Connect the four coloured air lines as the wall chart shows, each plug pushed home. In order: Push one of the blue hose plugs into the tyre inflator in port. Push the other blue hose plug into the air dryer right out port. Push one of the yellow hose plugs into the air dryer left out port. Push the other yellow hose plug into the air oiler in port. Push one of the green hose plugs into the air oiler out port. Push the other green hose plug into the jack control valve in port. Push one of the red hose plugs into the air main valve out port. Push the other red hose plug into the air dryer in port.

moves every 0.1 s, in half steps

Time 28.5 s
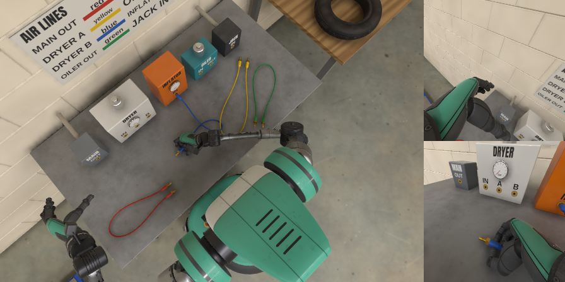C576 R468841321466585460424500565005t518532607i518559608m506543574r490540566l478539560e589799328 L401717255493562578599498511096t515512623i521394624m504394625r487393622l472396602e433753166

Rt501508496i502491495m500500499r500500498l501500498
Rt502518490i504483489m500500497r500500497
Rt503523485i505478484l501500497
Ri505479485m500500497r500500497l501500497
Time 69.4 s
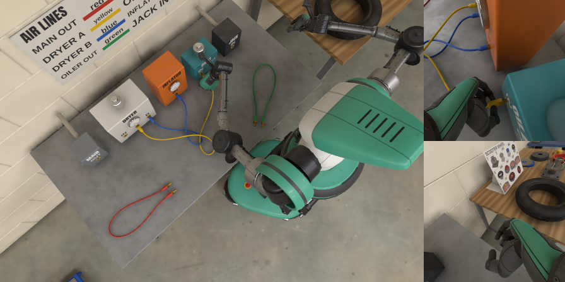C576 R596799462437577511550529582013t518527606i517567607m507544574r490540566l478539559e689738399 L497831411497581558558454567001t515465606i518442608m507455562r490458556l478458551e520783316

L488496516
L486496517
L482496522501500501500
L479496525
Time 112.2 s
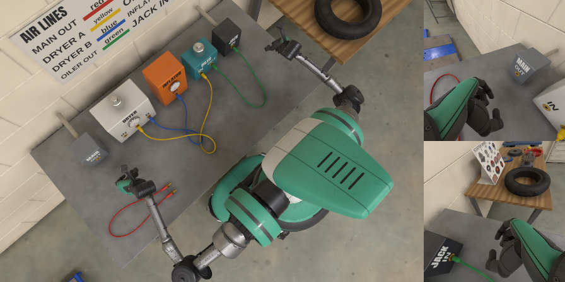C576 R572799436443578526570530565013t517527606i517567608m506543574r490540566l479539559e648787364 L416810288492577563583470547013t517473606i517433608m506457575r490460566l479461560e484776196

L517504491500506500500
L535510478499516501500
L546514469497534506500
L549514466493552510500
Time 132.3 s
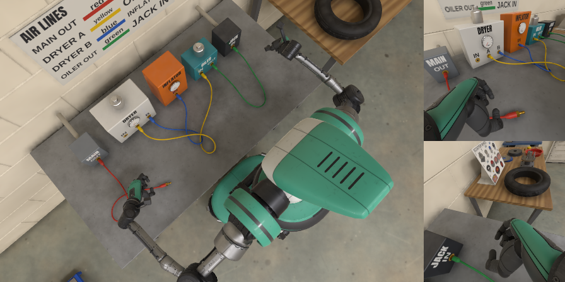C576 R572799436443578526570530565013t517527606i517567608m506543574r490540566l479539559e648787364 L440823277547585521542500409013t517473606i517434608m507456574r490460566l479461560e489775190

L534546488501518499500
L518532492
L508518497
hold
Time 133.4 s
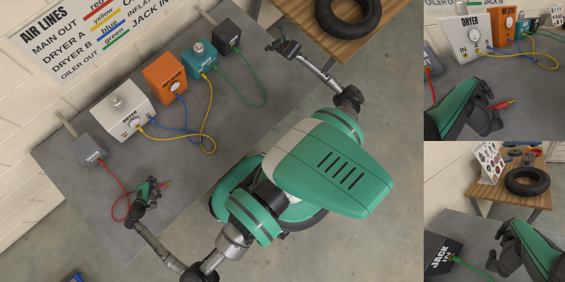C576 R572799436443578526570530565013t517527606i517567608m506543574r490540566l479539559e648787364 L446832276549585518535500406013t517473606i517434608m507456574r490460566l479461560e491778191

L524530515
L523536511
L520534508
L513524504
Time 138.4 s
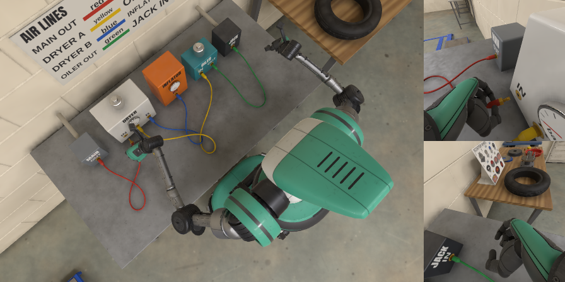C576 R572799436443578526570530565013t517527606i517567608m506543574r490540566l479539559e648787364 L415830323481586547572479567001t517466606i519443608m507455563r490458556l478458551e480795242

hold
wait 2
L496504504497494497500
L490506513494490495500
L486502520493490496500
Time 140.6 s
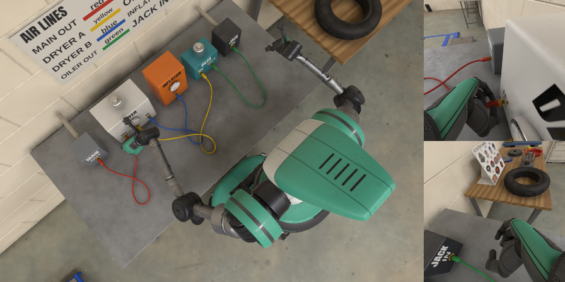C576 R572799435442578526569530565013t517527606i517567608m506543574r490540566l479539559e648787364 L408831331474585546565480573001t513465606i518443608m507455563r490458556l478458551e480793254

L479496525
L484496520
L489496514
L495498509
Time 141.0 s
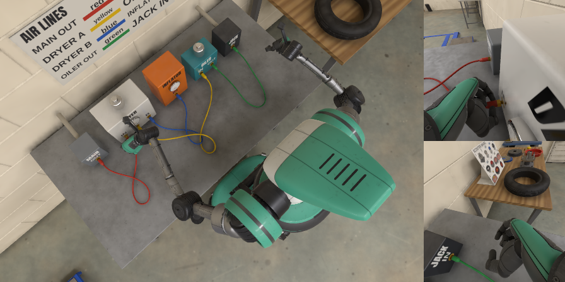C576 R572799435442578526570530565013t517527606i517567608m506543574r490540566l479539559e648787364 L407831331473584547565480573001t512465605i518443608m507455563r490458556l478458551e480793255

L499498504
L503498500
L503498500
hold
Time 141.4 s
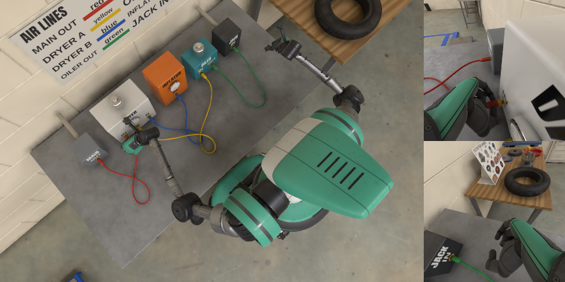C576 R572799436443578526570530565013t517527606i517567608m506543574r490540566l479539559e648787364 L408831331473584547565480573001t513465606i519443608m507455563r490458556l478458551e480794253

hold
L493496516
L489496526
L488496524
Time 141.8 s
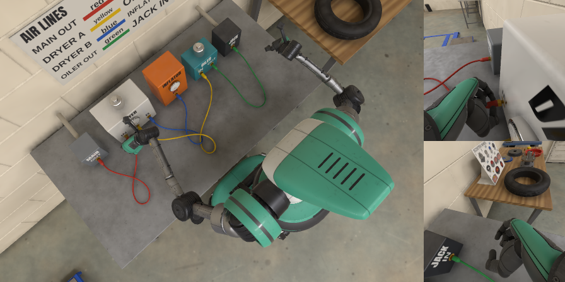C576 R572799435442578526570530565013t517527606i517567608m506543574r490540566l479539559e648787364 L408831331474585546565480573001t513465605i518442608m507455563r490458556l478458551e480793255

hold
hold
L491496519
hold
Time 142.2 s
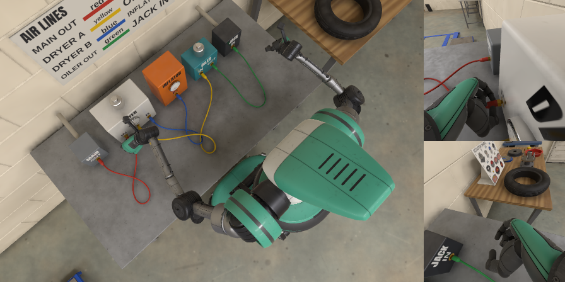C576 R572799435442578526570530565013t517527606i517567608m506543574r490540566l479539559e648787364 L408831331473585546565480574001t513465605i518442608m507455563r490458556l478458551e480793255

hold
L488496522
L487496523
L487496523
hold
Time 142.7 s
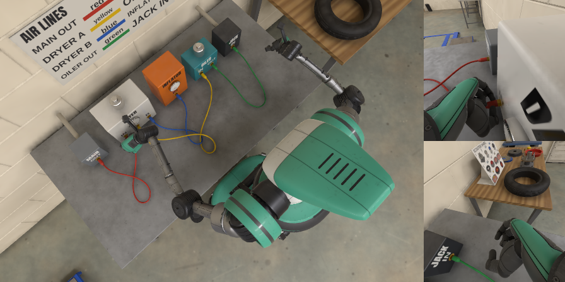C576 R572799435442578526570530565013t517527606i517567608m506543574r490540566l479539559e648787364 L407830332473585546565480573001t513465605i518442609m507455563r490458556l478458551e480793256

hold
L489496520
L488496522
hold
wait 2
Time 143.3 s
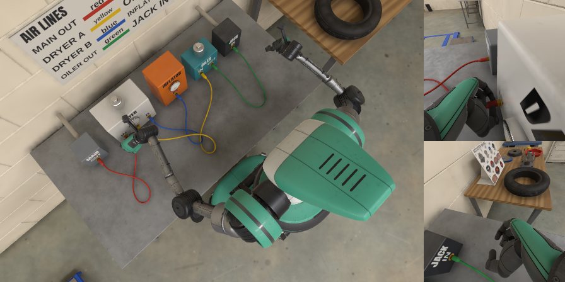C576 R572799435442578526570530565013t517527606i517567608m506543574r490540566l479539559e648787364 L407830332473585546565480574001t512465605i518442609m507455563r490458556l478458551e480792256

L493498513e493494499
L497498506
L500500503
L500500503
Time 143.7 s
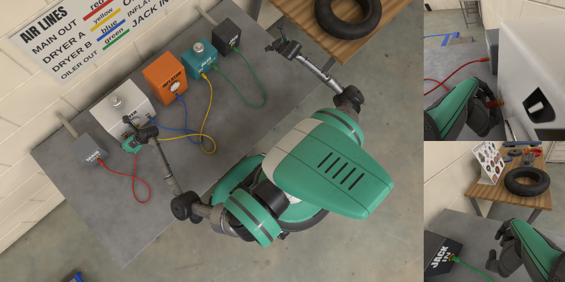C576 R572799436443578526570530565013t517527606i517567608m506543574r490540566l479539559e648787364 L407830332473584547565480573001t513465606i518442609m507455563r490458556l478458551e479793254

L500500503
hold
hold
L501500501
L503500497
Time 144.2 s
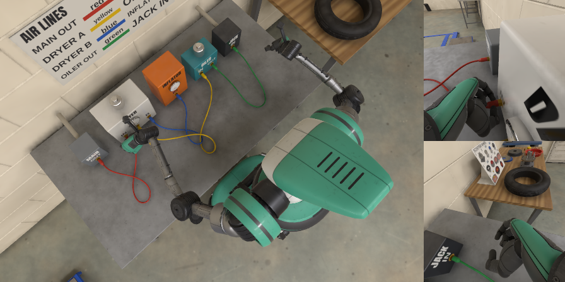C576 R572799436443578526570530565013t517527606i517567608m506543574r490540566l479539559e648787364 L407830332473584547565480573001t514465606i519443609m507455563r490458556l478458551e479793254

Lt506476484i505524482r499499500
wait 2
Lt506479486i505521484m500501501r500500501l500500501
Lt505489494i502510492m500501505r501502503
L500500500t503502500i499496498m500502510r500501505l501502505
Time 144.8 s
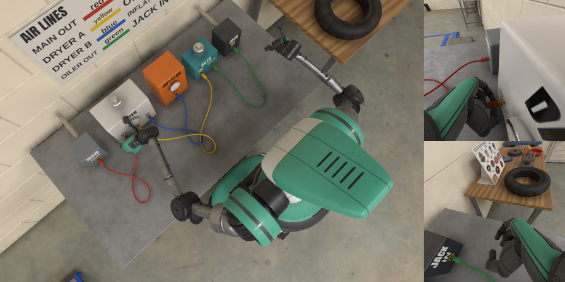C576 R572799436443578526570530565013t517527606i517567608m506543574r490540566l479539559e648787364 L407830332474584547566480573001t515465606i519442608m507456566r490458557l478458552e479793254

L501496499t503508502i499491499m500500508r500502506l501503507
L508484491t503509503i499491500m500500506r500501506l501502506
L515470481t501507501i499493500l500501504
L529450464503502500500t500502499i499498500m500500502r500500503
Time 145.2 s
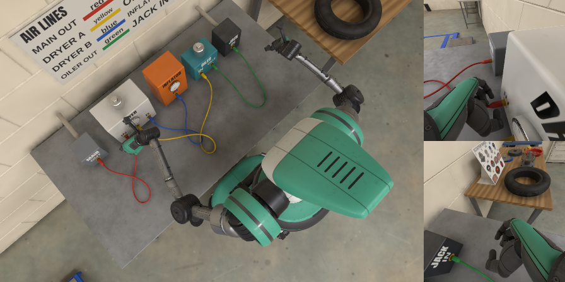C576 R572799436443578526570530565013t517527606i517567608m506543574r490540566l479539559e648787364 L410826329473584547566480573014t518474608i517432607m507456573r490460564l478461559e479793251

L538434445504502501500t500499498i500501500r500500502
L536426418508504500500r500500502
L524426396513506498500e498490383
L511430384513506498500
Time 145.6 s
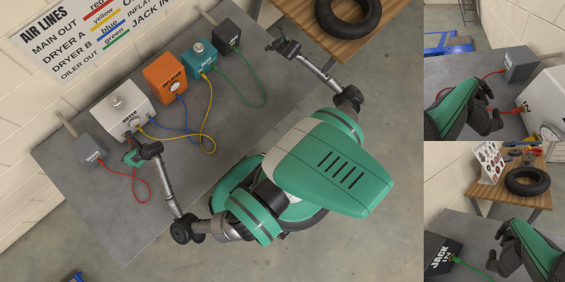C576 R572799436443578526570530565013t517527606i517567608m506543574r490540566l479539559e648787364 L416811312475580554568475569013t518473606i517434608m507456574r490460566l478461559e479794233

L504438385513506498500
L501448402510504498500
L501456421506504497500
L501466441
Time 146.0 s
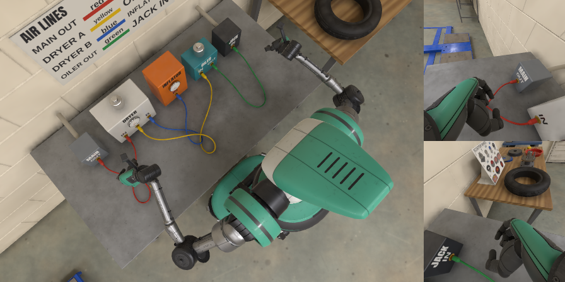C576 R572799436443578526570530565013t517527606i517567608m506543574r490540566l479539559e648787364 L417801293477577559570471565012t518473606i517434608m507456574r490460566l478461559e482789212

L500478459
L499490477500500500500
hold
hold
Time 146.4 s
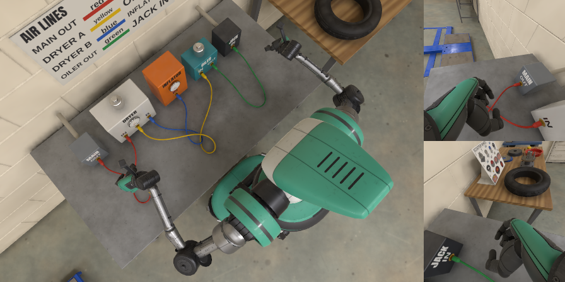C576 R572799436443578526570530565013t517527606i517567608m506543574r490540566l479539559e648787364 L417799289477577559570471565012t518473606i517434608m507456574r490460566l478461559e484788207

hold
L500498500
hold
hold
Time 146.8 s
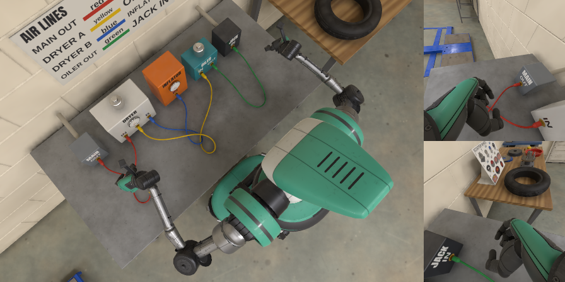C576 R572799436443578526570530565013t517527606i517567608m506543574r490540566l479539559e648787364 L417799289477577559570471565012t518473606i517434608m507456574r490460566l478461559e484788207

hold
hold
hold
hold
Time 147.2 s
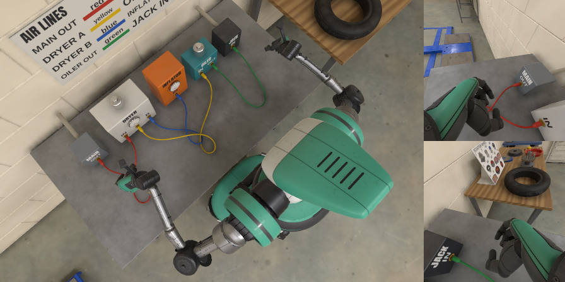C576 R572799436443578526570530565013t517527606i517567608m506543574r490540566l479539559e648787364 L417799289477577559570471565012t518473606i517434608m507456574r490460566l478461559e484788207

done
